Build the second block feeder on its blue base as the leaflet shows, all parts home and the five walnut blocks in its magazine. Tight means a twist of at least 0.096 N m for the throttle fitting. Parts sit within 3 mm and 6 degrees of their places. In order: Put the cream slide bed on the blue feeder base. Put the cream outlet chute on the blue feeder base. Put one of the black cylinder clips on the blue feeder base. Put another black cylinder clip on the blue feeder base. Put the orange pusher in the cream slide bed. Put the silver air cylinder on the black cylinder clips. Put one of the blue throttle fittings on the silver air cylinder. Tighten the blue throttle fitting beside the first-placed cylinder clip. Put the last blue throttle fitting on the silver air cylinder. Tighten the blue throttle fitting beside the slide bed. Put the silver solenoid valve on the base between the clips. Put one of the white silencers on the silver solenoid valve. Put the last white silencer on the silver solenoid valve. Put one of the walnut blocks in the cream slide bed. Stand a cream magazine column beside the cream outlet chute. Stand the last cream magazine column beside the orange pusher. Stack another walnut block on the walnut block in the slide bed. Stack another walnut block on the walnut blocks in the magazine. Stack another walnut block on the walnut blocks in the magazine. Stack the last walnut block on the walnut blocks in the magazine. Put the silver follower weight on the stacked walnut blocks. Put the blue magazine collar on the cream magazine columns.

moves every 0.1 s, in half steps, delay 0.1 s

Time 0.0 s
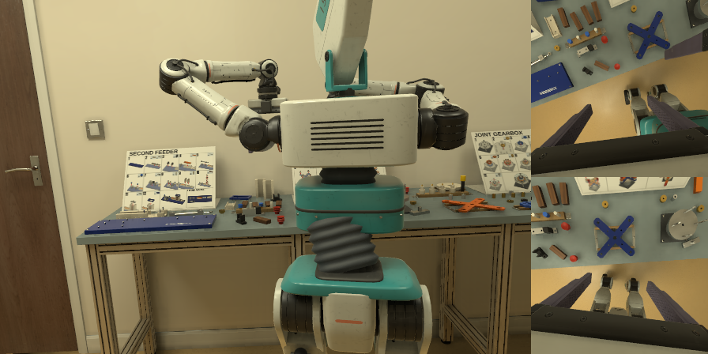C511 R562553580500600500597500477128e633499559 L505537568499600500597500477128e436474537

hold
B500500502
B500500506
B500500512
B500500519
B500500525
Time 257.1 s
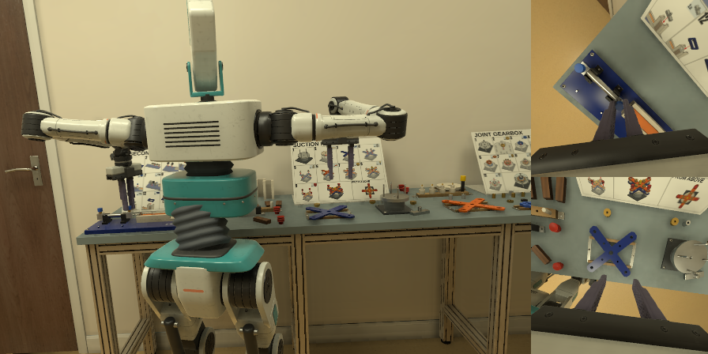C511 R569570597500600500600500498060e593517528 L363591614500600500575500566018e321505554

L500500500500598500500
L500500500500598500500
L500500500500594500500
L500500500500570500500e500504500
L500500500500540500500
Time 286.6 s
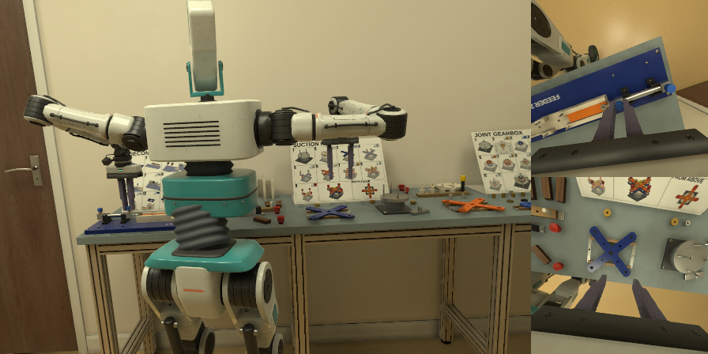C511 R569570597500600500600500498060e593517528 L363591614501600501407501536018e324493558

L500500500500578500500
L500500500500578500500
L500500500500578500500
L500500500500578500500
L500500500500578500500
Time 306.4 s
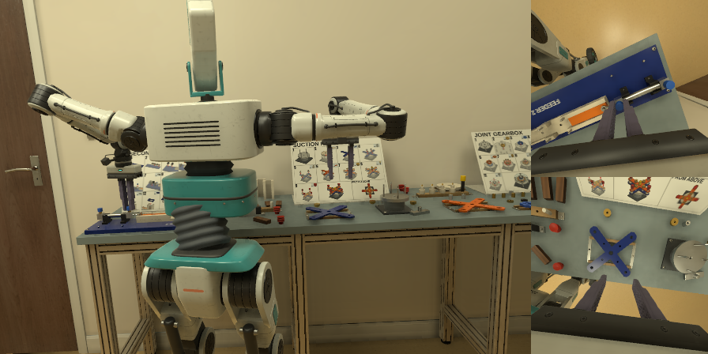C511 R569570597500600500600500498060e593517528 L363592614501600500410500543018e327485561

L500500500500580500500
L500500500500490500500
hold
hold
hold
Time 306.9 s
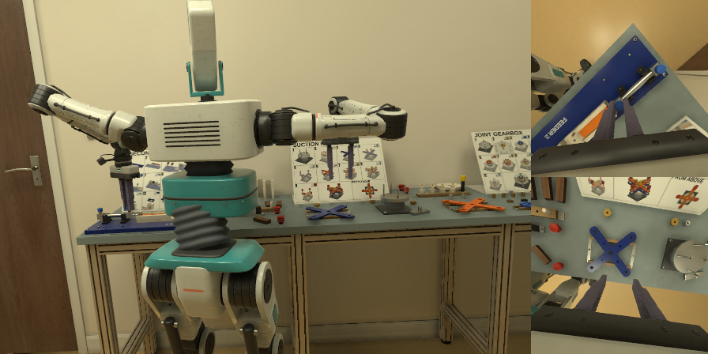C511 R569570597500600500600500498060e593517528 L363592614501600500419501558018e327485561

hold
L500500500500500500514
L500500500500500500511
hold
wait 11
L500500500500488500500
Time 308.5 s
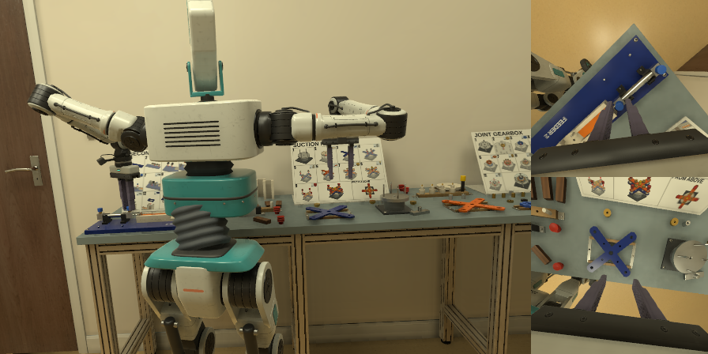C511 R569570597500600500600500498060e593517528 L363592614501600500419501558029e327485561

L500500500500464500500
L500500500500446500500
L500500500500440500500
L500500500500440500500
L500500500500440500500
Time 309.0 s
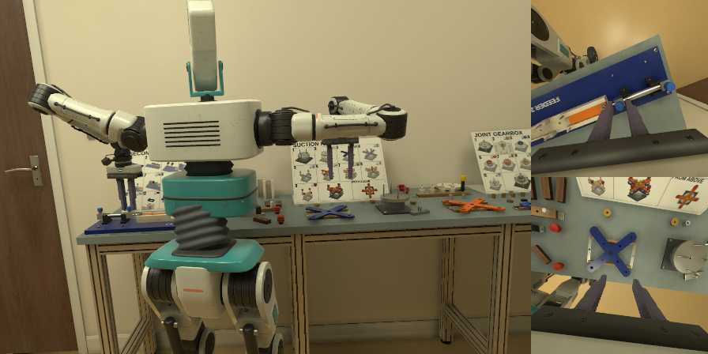C511 R569570597500600500600500498060e593517528 L363592614501600500401501515029e327484562

L500500500500440500500
L500500500500440500500
L500500500500440500500
L500500500500452500500
L500500500500476500500
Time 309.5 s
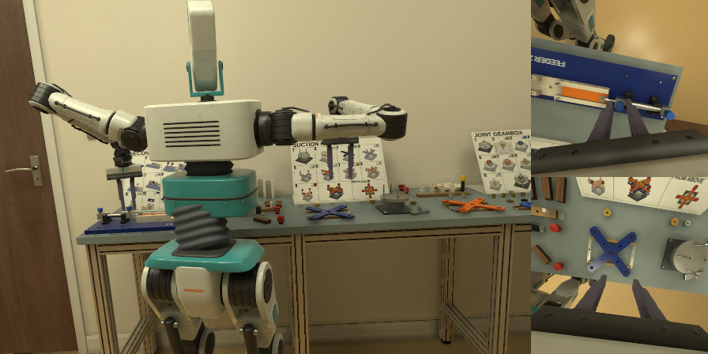C511 R569570597500600500600500498060e593517528 L363592614501600501408501461029e328483562

hold
hold
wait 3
L500500502
hold
L500500500
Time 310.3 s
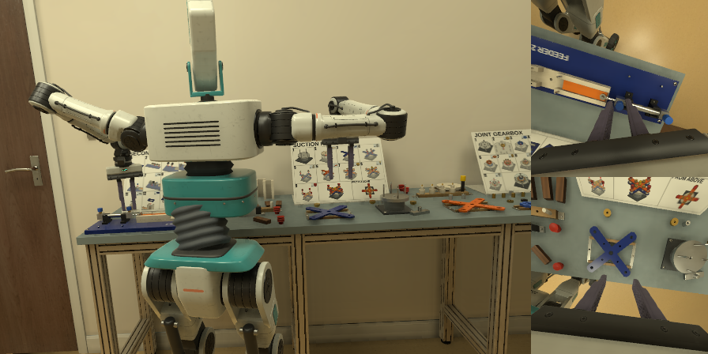C511 R569570597500600500600500498060e593517528 L363592615500600501409501459029e327484562

hold
L500500500500500500495
hold
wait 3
L500500500500500500495
hold
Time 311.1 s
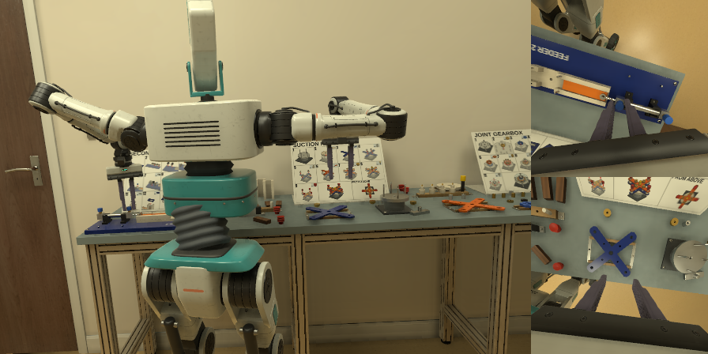C511 R569570597500600500600500498060e593517528 L362592615500600501409501459019e327484562

L500500500500500500495
hold
L500500500500500500495
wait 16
L500500500500504500500
L500500500500512500500
L500500500500520500500
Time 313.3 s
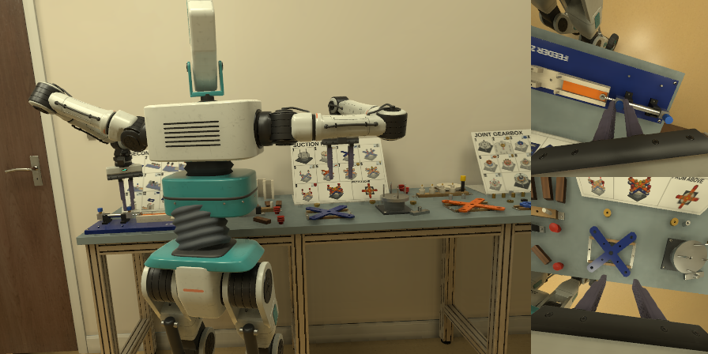C511 R569570597500600500600500498060e593517528 L362592615500600501407501462018e327484562

L500500500500520500500
L500500500500514500500
L500500500500508500500
L500500500500508500500
L500500500500508500500
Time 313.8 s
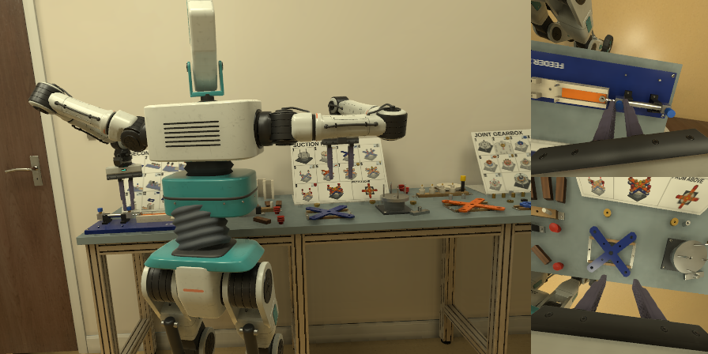C511 R569570597500600500600500498060e593517528 L363592615500600501403501474018e327484562

L500500500500508500500
L500500500500508500500
L500500500500508500500
L500500498500508500500
L500500500500498500500
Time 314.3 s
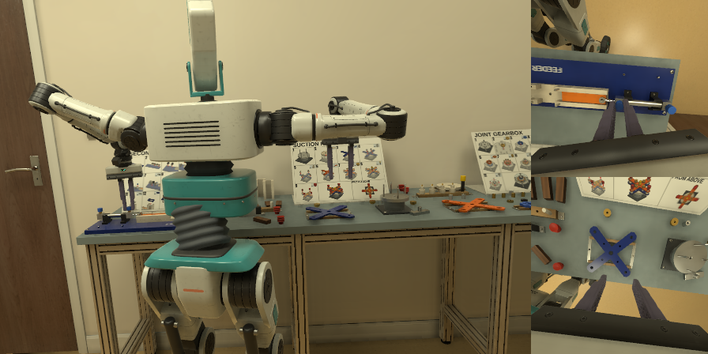C511 R569570597500600500600500498060e593517528 L363592615501600501402501481018e327484562

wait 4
L500500500500500500515
L500500500500500500511
hold
hold
hold
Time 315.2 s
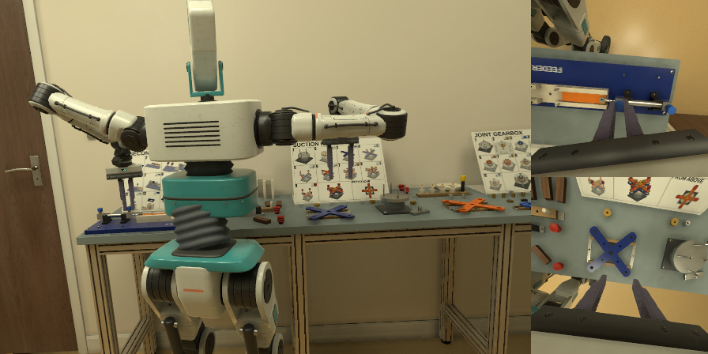C511 R569570597500600500600500498060e593517528 L363592615500600501402501479033e327484562

hold
hold
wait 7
L500500500500494500500
L500500500500478500500
L500500500500466500500
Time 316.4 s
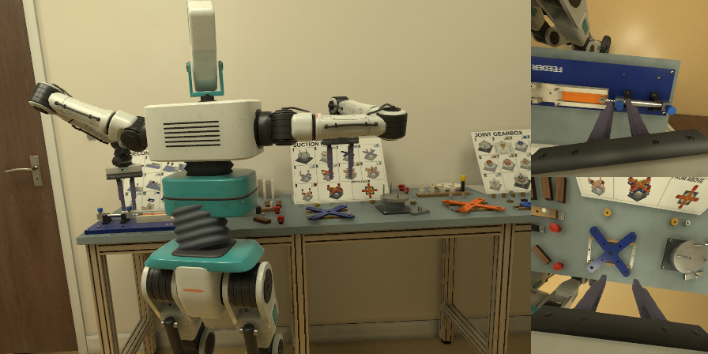C511 R569570597500600500600500498060e593517528 L363592615500600501403501475029e327484562

L500500498500472500500
L500500498500486500500
hold
hold
hold
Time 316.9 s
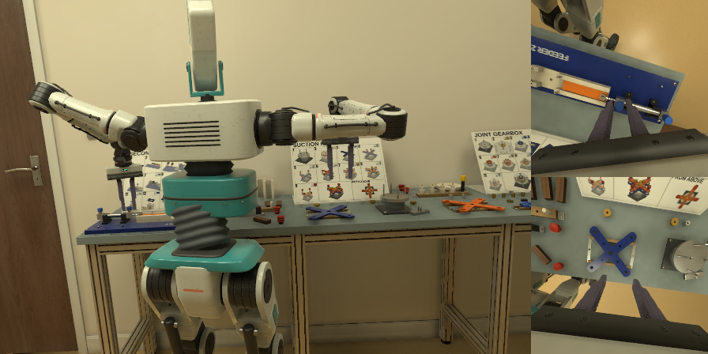C511 R569570597500600500600500498060e593517528 L363592614500600501409501459029e328483562

hold
hold
hold
L500500500500500500471
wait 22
L500500500500504500500
L500500500500512500500
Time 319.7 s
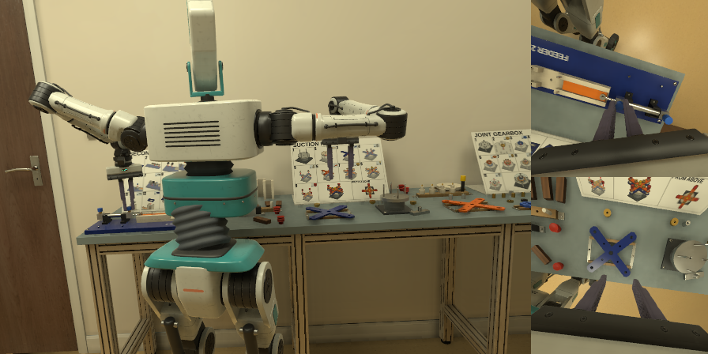C511 R569570597500600500600500498060e593517528 L363592614500600501408501460018e328483562

L500500500500520500500
L500500500500498500500
hold
hold
hold
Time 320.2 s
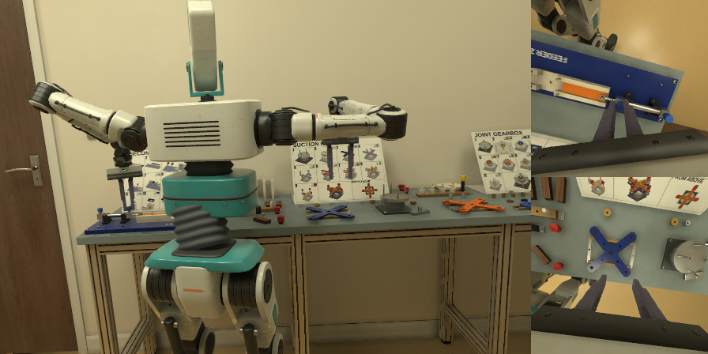C511 R569570597500600500600500498060e593517528 L363592615500600501407501462018e328483562

hold
L500500500500498500515
L500500500500498500511
hold
hold
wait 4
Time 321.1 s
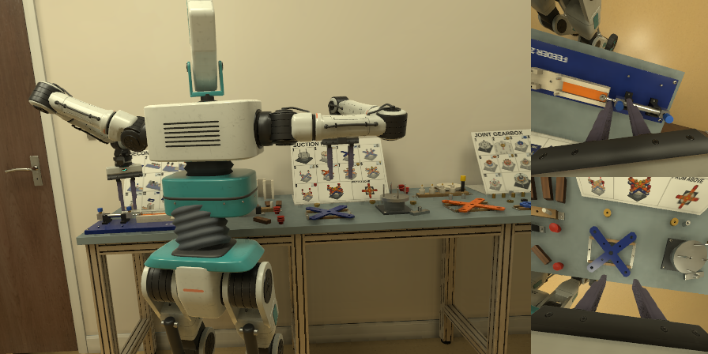C511 R569570597500600500600500498060e593517528 L363592615500600501408501462030e328483562

hold
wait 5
L500486500500500500515
L500470500
L500458500
L500454500
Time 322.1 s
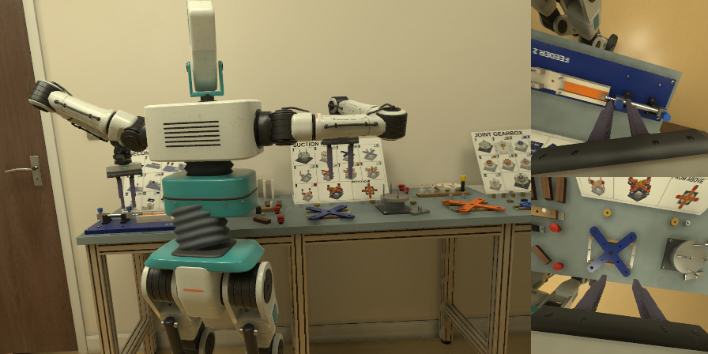C511 R569570597500600500600500498060e593517528 L363587615500600501408501462029e329481559

L500470500
hold
hold
hold
hold
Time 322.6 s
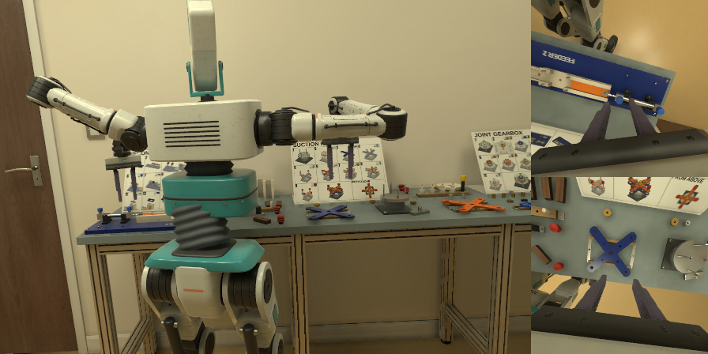C511 R569570597500600500600500498060e593517528 L362582614500600501408501462044e330479557

hold
Le494514496
Le484534490
Le478546488
Le480548488
Le484548490
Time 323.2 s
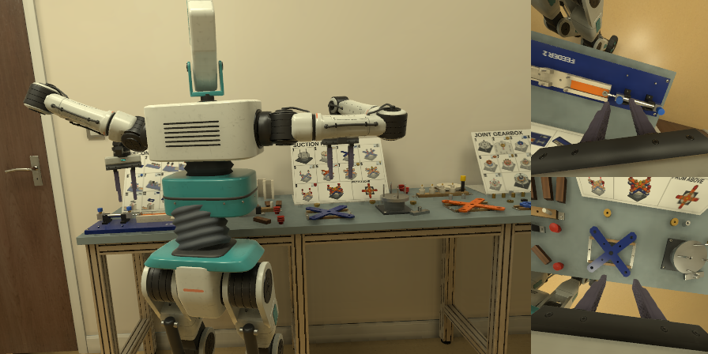C511 R569570597500600500600500498060e593517528 L362582615501600501408501462044e326488555

Le486548492
Le486546494
L500500500e488544494
Le492542496
Le494540496
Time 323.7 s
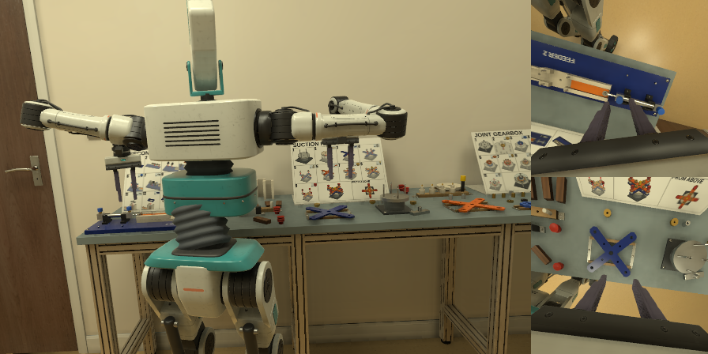C511 R569570597500600500600500498060e593517528 L363582615501600501408501461044e322500552

Le494540498
Le494538498
Le496536500
Le496536500
Le498530500
